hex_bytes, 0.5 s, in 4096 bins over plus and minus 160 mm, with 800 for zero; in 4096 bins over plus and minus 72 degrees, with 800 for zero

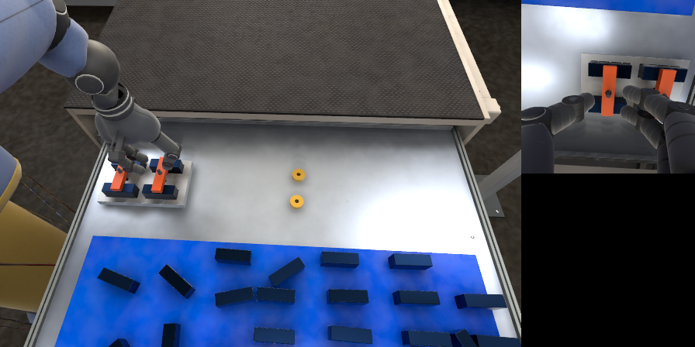R -252 562 358, 1 100 1, -100 1 6, 36, tips 0 -30 177, 15 28 178, -15 28 178. Base. Camera 670, -2 86 50, 100 3 0

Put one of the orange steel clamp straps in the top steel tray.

7E8806802800800800C38800800800800800800800800800800800800
